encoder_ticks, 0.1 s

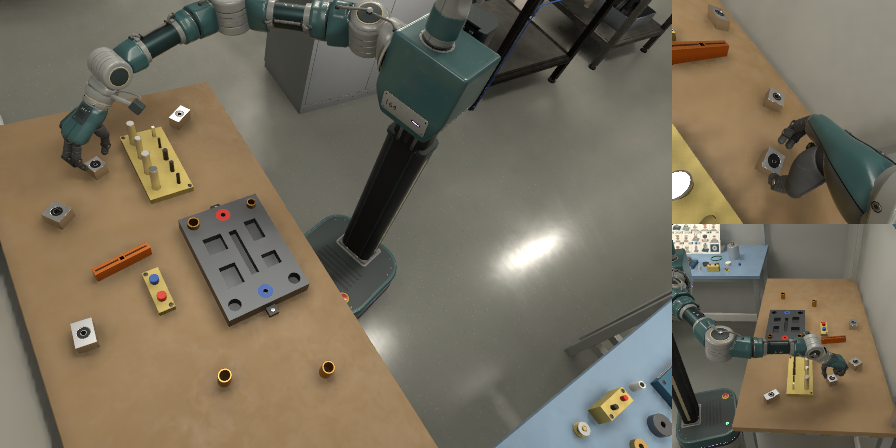R joints 69 62 -78 62 90 -43 -9, 647 -459 57, 0 1 -100, 100 10 0, 46, tips 15 16 124, 24 77 125, 6 78 125, -10 40 66, -21 39 59. Torso joints 731. Base. Camera 930 325 980, -53 -24 -81, -65 73 21
2837,2753,1162,2750,3076,1558,1943,46,15,16,124,24,77,125,6,78,125,-10,40,66,-21,39,59,731,0,0,2048

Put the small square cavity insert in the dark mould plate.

2834,2752,1162,2748,3076,1561,1942,46,15,16,125,24,77,125,6,78,125,-10,40,65,-21,39,59,731,0,0,2048
